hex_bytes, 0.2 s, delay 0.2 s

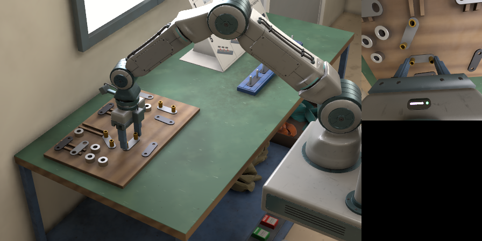R -169 1024 1355, 0 100 0, 51 0 86, 63. Base. Camera 1058, -1 58 82, 100 2 0

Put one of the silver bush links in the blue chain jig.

7FF80A799800800800854800800800
